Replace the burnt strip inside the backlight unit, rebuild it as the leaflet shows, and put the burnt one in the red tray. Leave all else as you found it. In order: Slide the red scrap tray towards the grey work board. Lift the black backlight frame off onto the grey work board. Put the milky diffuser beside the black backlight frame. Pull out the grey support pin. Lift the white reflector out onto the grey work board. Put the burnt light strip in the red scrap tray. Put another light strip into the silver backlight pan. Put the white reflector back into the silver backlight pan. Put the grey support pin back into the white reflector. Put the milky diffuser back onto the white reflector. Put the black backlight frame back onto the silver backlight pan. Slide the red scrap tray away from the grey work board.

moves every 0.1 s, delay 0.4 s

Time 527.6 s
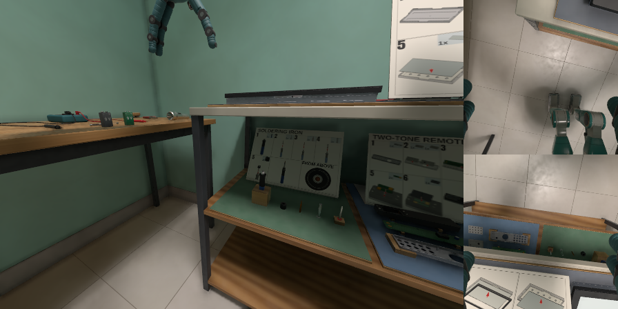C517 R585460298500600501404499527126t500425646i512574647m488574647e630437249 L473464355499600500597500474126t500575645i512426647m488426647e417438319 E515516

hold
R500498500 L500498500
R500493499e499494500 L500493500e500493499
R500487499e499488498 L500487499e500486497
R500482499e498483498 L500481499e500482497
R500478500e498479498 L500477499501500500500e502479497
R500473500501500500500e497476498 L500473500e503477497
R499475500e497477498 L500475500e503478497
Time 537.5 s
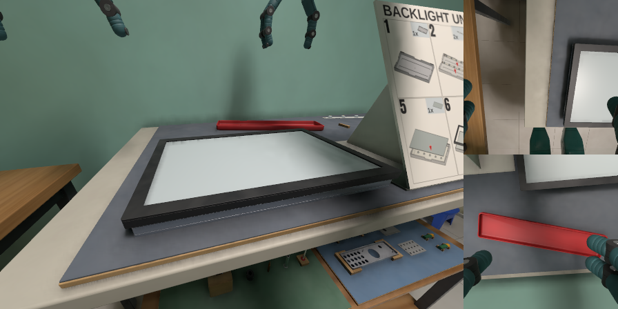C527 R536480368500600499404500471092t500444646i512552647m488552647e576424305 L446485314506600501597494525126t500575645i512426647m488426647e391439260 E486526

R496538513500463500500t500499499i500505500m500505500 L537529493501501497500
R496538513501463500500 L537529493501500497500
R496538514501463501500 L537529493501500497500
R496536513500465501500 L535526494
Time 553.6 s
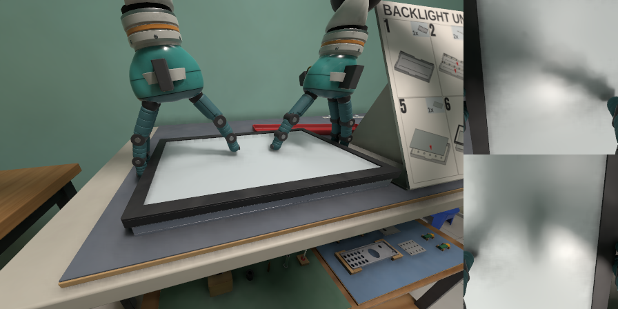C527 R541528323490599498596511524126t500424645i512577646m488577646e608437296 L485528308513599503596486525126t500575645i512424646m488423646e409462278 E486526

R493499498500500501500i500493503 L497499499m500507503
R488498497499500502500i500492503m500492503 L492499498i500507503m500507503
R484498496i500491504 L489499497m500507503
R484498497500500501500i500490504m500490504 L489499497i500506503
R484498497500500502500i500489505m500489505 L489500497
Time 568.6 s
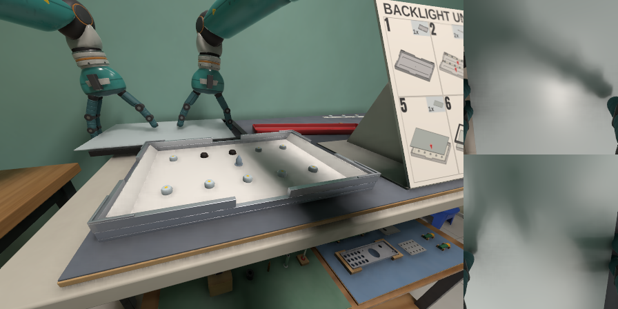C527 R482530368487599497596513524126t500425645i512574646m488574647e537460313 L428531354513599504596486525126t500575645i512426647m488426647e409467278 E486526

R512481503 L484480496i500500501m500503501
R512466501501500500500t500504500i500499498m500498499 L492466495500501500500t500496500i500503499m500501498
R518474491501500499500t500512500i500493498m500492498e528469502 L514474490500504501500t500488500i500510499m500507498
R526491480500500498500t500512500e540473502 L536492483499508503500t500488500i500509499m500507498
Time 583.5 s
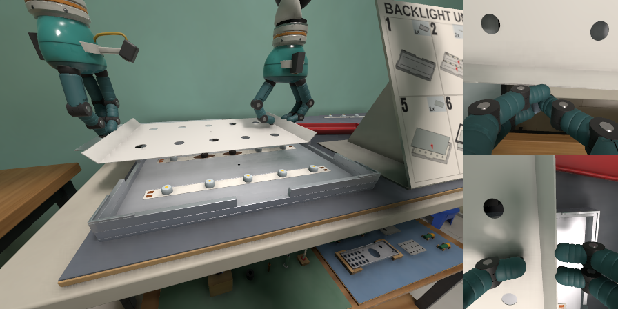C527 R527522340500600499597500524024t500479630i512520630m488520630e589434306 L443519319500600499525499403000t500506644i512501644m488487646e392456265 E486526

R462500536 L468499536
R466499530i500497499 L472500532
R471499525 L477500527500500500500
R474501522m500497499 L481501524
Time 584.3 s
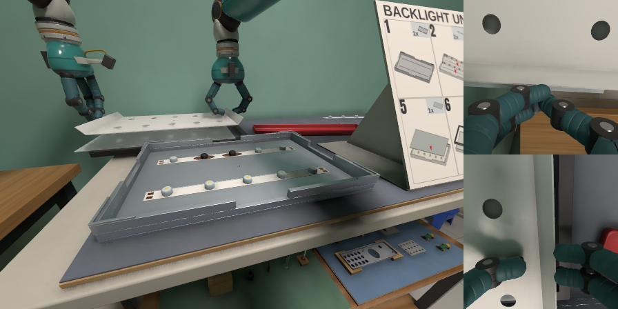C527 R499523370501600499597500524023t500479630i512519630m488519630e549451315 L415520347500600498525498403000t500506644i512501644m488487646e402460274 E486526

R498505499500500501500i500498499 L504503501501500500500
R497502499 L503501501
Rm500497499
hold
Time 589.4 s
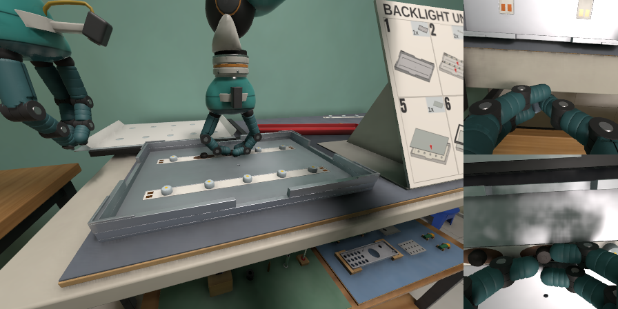C527 R502535324500600500597500524004t500490630i512516631m488506631e564438313 L448517299500600500525500403000t500507645i512501644m488487646e386453258 E486526

Rt500510493i500490495
Rt500511493i500489495m500495497
hold
Ri500488495
Rm500496498
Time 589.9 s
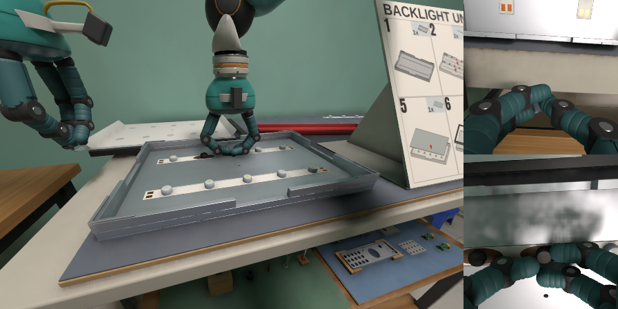C527 R502535324500600500597500524002t500490630i512516631m488503629e564438313 L448517299500600500525500403000t500507645i512501644m488487646e386453258 E486526

Rt500511492
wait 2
R501499500
R501498500
R500498500
R500497500
Rt500512492i500487494m500496498
R500497500
R500496500
R500485500
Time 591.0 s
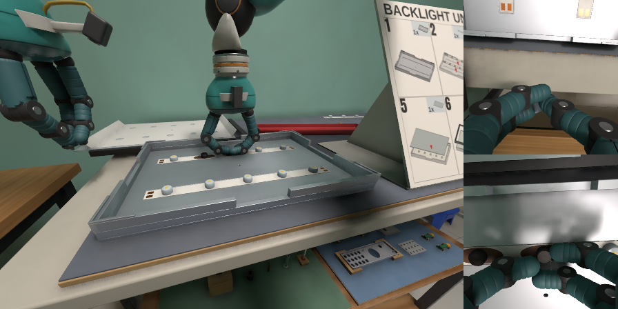C527 R502535324500600500597500524000t500490630i512516632m488499628e565437313 L448517299500600500525500403000t500507645i512501644m488487646e386452258 E486526

R500473500i500486492m500495497 Lt500486493
R500466500
R500468500
R500481500
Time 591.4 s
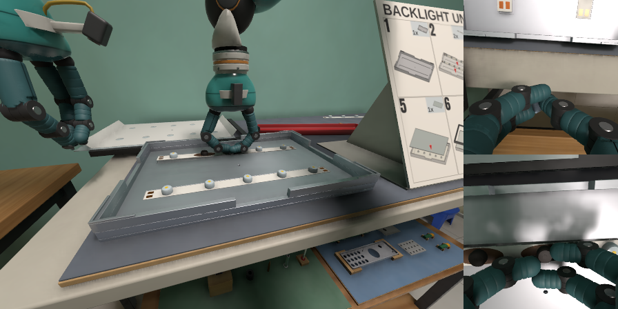C527 R502533324500600500597500524000t500491630i512516632m488499628e565437312 L448517299500600500525500403000t500507645i512501644m488487646e386452258 E486526

R499494500
hold
Rt500511493i500484491
hold
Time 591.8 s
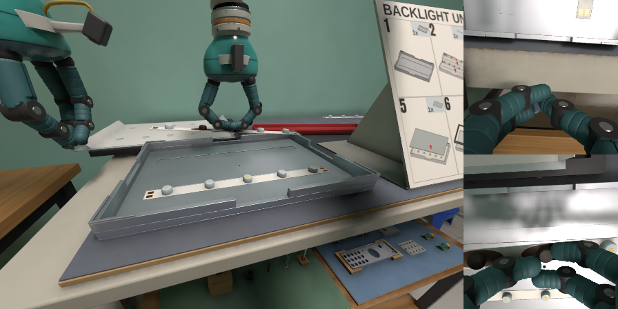C527 R502520324500600500597500524000t500492630i512517633m488499628e568431310 L448517299500600500525500403000t500507645i512501644m488487646e386453258 E486526

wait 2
B499497503
B497494506
B496491509
B495488511
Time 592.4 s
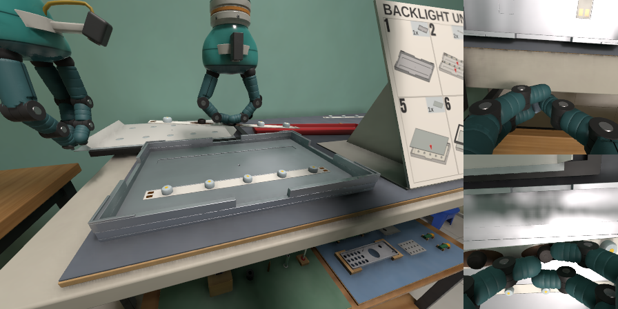C527 R502518324500600500597500524000t500492630i512517633m488499628e568430310 L448517299500600500525500403000t500507645i512501644m488487646e386452258 E486526

B494485514
B492482516
R501500500 B491480519
B491477522
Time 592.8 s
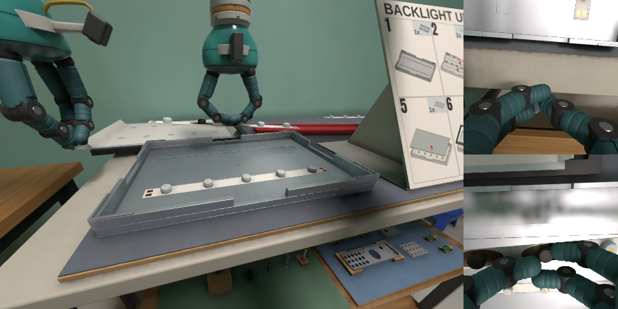C527 R502519324500600500597500524000t500492630i512517633m488499628e569430310 L448517299500600500525500403000t500507645i512501644m488487646e386452258 E486526

B490474524
B488472526
Rt500510494i500484490 B488470528
B487468530
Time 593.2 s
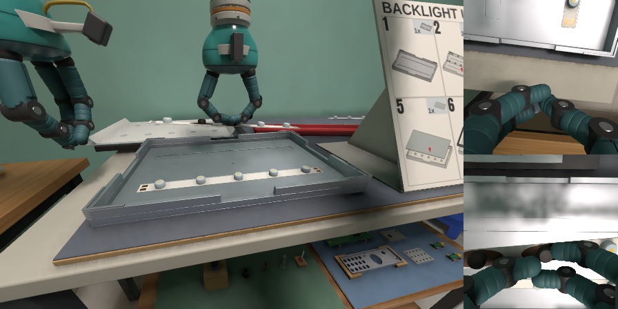C527 R502519324500600500597500524000t500492630i512517633m488499628e569430310 L448517299500600500525500403000t500507645i512501644m488487646e386453258 E486526

B486467532
B486466533
L500500500 B486464534
B485462535
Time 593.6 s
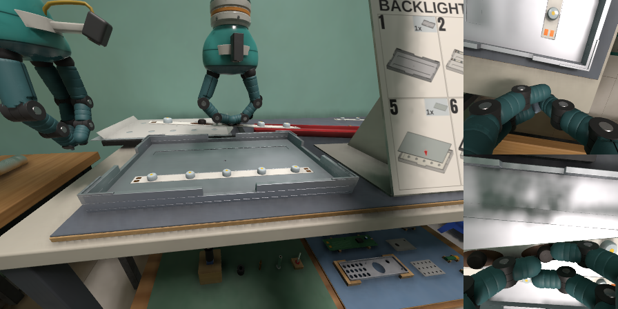C527 R502519324500600500597500524000t500492630i512517633m488499628e569430310 L448517299500600500525500403000t500507645i512501644m488487646e386453258 E486526

B485462535
B484461536
B484461537
B484461537
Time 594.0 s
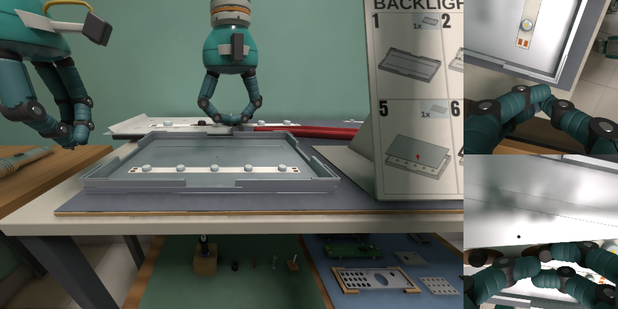C527 R502519324500600500597500524000t500491630i512516632m488499628e569430310 L448517299500600500525500403000t500507645i512501644m488487646e386453258 E486526

B484460537
B485460537
B485462536
B485463535
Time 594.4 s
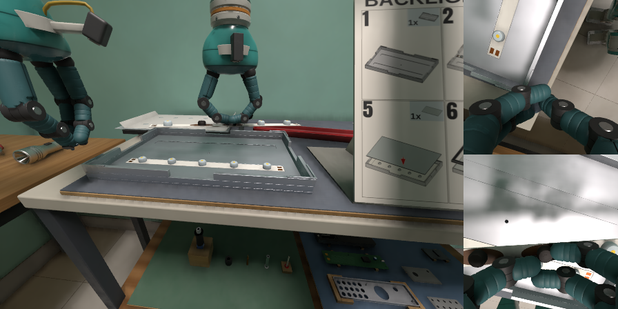C527 R502519324500600500597500524000t500491630i512516632m488499628e568430310 L448517299500600500525500403000t500507645i512501644m488487646e386453258 E486526

B485464534
B486465533
Rt500510494i500483489 B487467531
B487468530
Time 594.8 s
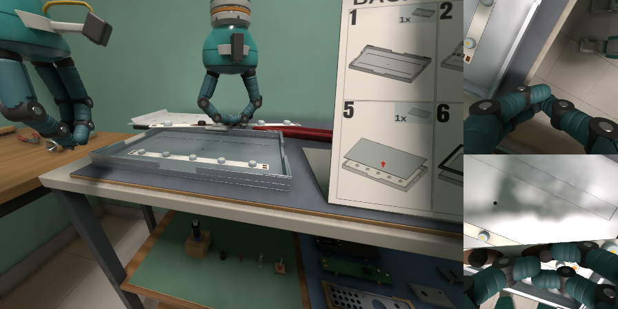C527 R502519324500600500597500524000t500491630i512516632m488499628e568430310 L448517299500600500525500403000t500507645i512501644m488487646e386453258 E486526

B488470529
B489472526
B489474524
B490477521
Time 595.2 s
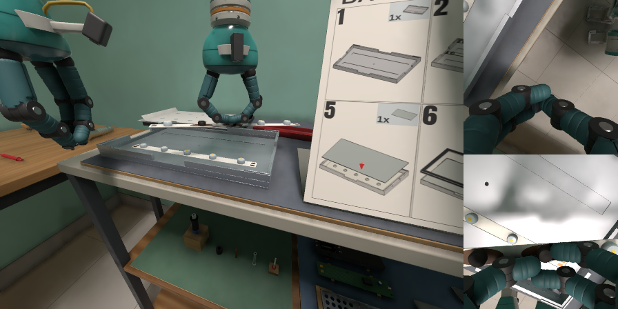C527 R502519324500600500597500524000t500491630i512516632m488499628e568430310 L448517299500600500525500403000t500507645i512501644m488487646e386453258 E486526

B491480519
B493483516
B494486514
B495488512
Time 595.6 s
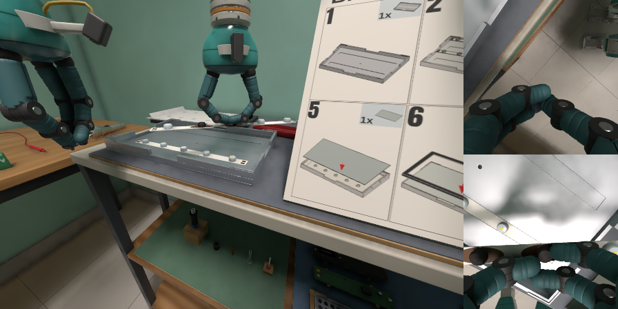C527 R502519324500600500597500524000t500491630i512516632m488499629e568430310 L448517299500600500525500403000t500507645i512501644m488487646e386453258 E486526

B496491509
B498494505
B499497502
hold
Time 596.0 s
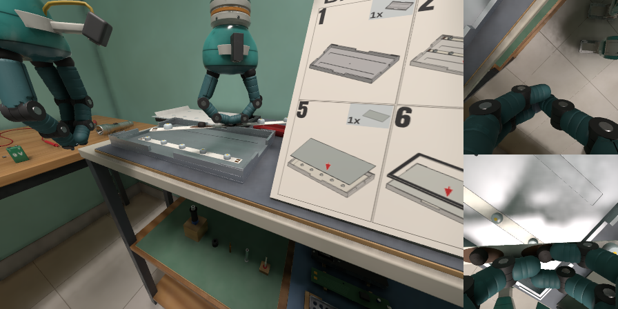C527 R502519324500600500597500524000t500491630i512516632m488499629e569430310 L448517299500600500525500403000t500507645i512501644m488487646e386453258 E486526

hold
hold
hold
R517500514500510500500
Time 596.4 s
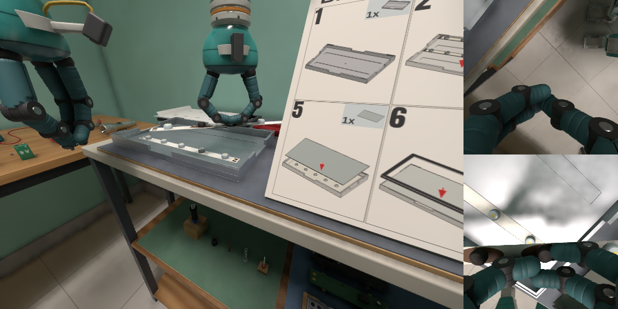C527 R502519324500600500597500524000t500491630i512516632m488499629e568430310 L448517299500600500525500403000t500507645i512501644m488487646e386453258 E486526

R533501527500521500500
R539501532500525500500
R538501532500524500500
R538501532500524500500e519502496
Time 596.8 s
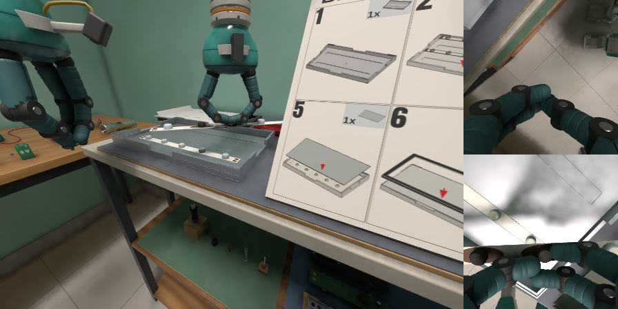C527 R502519324500600500597500524000t500491630i512516632m488499629e569430310 L448517299500600500525500403000t500507645i512501644m488487646e386453258 E486526

R538501532500524499500
R537500532501524499500
R539502532501524500500
R538501531501524500500
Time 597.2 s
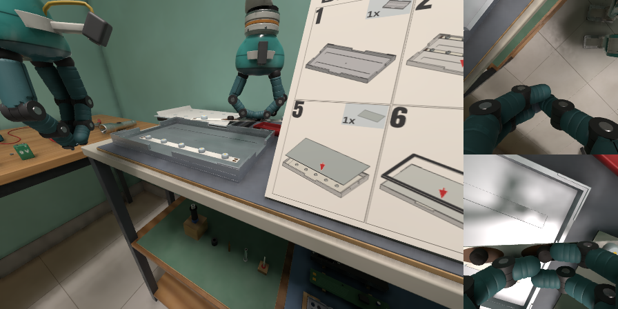C527 R517519337499600500600501490000t500491630i512516632m488499629e580432308 L448517299500600500525500403000t500507645i512501644m488487646e386453258 E486526

R535501529500522499500
R522500518500514499500
R507500506
hold
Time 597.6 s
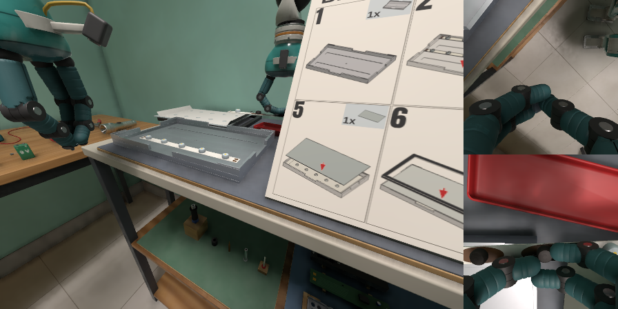C527 R534519352499600500589501455000t500491630i512516632m488499629e587434307 L448517299500600500525500403000t500507645i512501644m488487646e386453258 E486526

hold
hold
R516504484t500509495i500484490m500496497
R531509470t500508496i500485490m500497497e534494481
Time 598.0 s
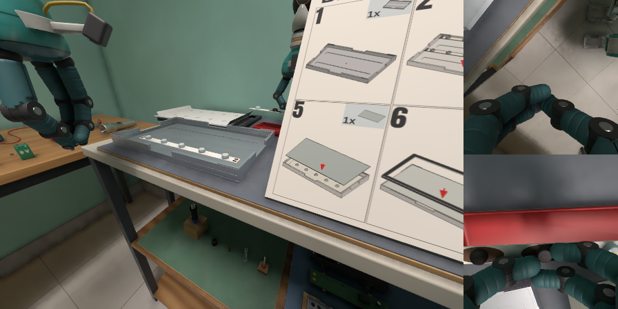C527 R544520360500600500577500436000t500491630i512516632m488499629e590436306 L448517299500600500525500403000t500507645i512501644m488487646e386453258 E486526

R528515474t500507497i500486491m500498498e529499484
R515520485t500507497e513504494
R506524494t500507496i500488492m500499498
R501525498i500489494m500499499
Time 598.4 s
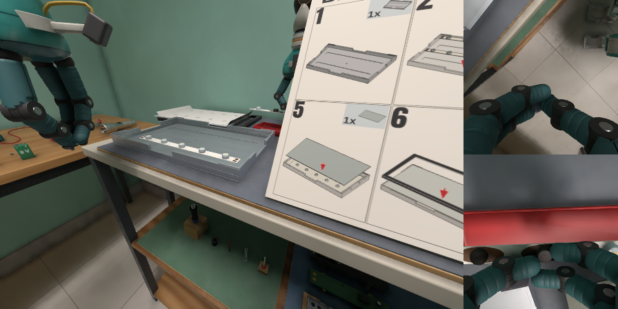C527 R547520357500600500577500436000t500491631i512516632m488499629e593435305 L448517299500600500525499403000t500507645i512501644m488487646e386452258 E486526

R500519500
R500512500t500505497i500492495m500499499
R500506500t500501499i500497498
R500502500t500499500i500500499m500501500
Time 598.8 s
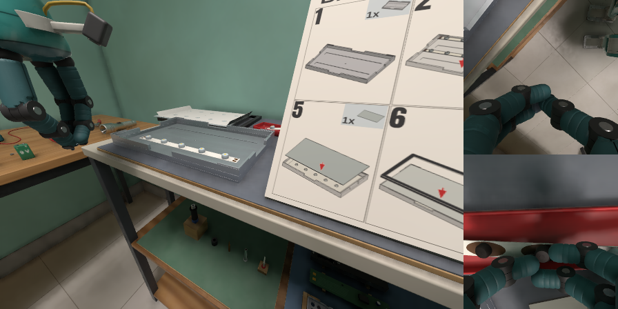C527 R555529349500600500577500436000t500490632i512515630m488499629e601436301 L448517299500600500525500403000t500507645i512501644m488487646e386453258 E486526

Rt500497501i500502500m500502500
Rt500496501i500503500m500504500
Rt500494500i500505500m500506500
Rt500489499i500510500m500518501
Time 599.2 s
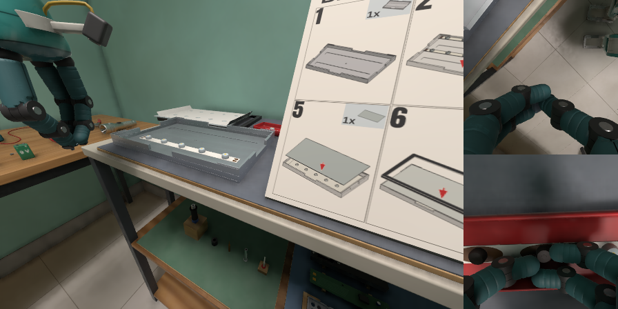C527 R555535349500600500577500436000t500490631i512516631m488499629e600439303 L448517299500600500525500403000t500507645i512501644m488487646e386453258 E486526

Rt500489498i500507500
Rt500494499i500503500m500514502
Rt500499499i500497500m500507501
Ri500496500
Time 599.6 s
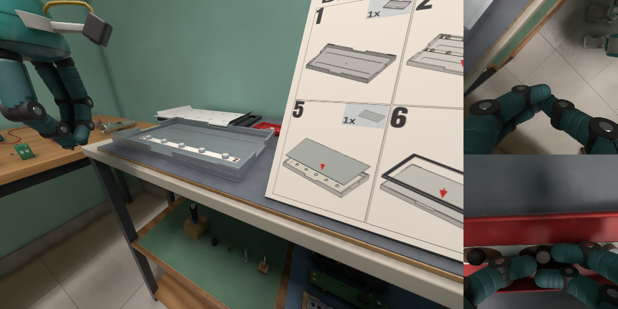C527 R555535349500600500577500436005t500488632i512517631m488502629e600439303 L448517299500600500525500403000t500507645i512501644m488487646e386453258 E486526

hold
Ri500498500
hold
hold
